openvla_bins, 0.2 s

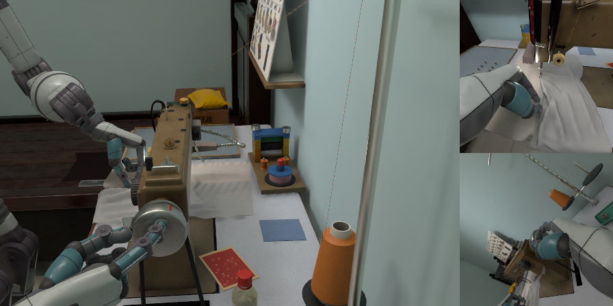R -181 119 632, 0 -47 88, 100 0 0, 0, tips 44 96 117, 36 140 148, 7 50 81. L -252 73 1128, 18 98 -7, -88 13 -46, 0, tips 22 -46 153, 25 -68 154, 9 -54 91. Base. Camera 547, -2 -91 -41

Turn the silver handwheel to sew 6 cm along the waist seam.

128 128 128 128 128 128 1 128 128 128 128 127 128 128 128 128 128 128 128 128 128 128 0 128 128 128 128 128 128 128 128 128 128 128 128
